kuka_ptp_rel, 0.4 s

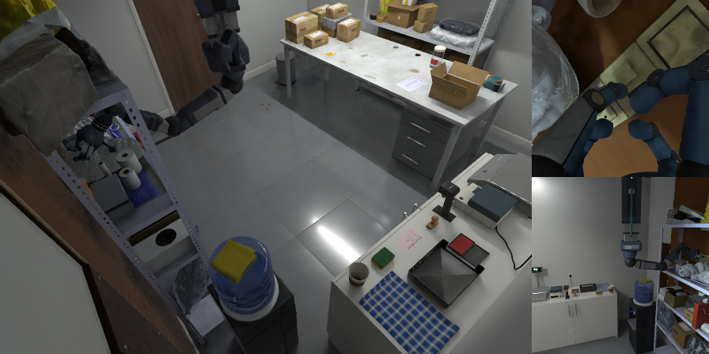R joints 72 72 72 5 -86 -5, 220 -698 663, 26 -81 -53, 16 -51 85, 6, tips 0 0 147, 23 0 108, 0 23 108, -23 0 108. Torso joints 551. Base. Camera 1345 -198 1430, -68 15 -72, 32 94 -11

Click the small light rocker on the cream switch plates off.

PTP_REL {A1 0.80, A2 5.15, A3 -14.78, A4 -4.99, A5 8.96, A6 4.69}
GRIP(6.8)
